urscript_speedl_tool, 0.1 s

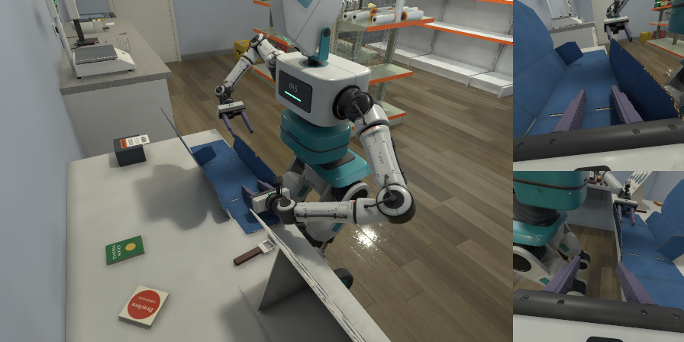R -75 692 1284, 41 42 -81, -89 -1 -45, 76. L -27 724 920, -44 28 85, 89 0 46, 54. Base. Camera 1522, -1 58 81, 100 1 0

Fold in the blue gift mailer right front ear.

speedl(in_tool([0.011, -0.005, 0.088, 0.00, 0.00, 0.00]), a=5) # right
rq_move(103) # right
speedl(in_tool([0.000, 0.000, 0.000, 0.00, 0.00, 0.00]), a=5) # left
rq_move(147) # left
set_base([0.000, 0.000, 0.00])
